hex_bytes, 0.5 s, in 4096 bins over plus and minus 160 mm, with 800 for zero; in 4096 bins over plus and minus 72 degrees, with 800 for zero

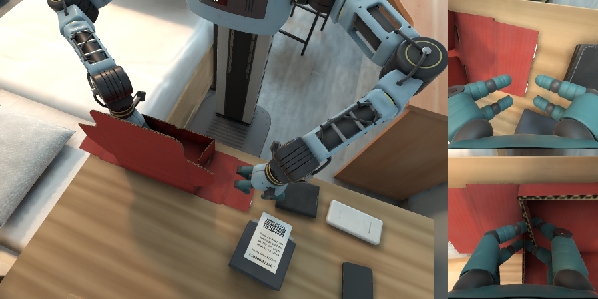R -234 673 368, -3 100 -9, 94 -1 -35, 0, tips 18 5 123, 19 19 135, -19 7 124, -19 -7 125. L 107 662 224, -22 97 6, 95 23 -19, 30, tips 19 23 109, 19 -23 109, -19 -23 109, -19 23 109. Base. Camera 699, 4 89 46, 100 -4 0

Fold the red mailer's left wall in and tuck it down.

800800800800800800FFF8008008008008008008008008008008008007EF7F49AA7BF7ED7C0BB0800800800800800800800800800800800800800800800
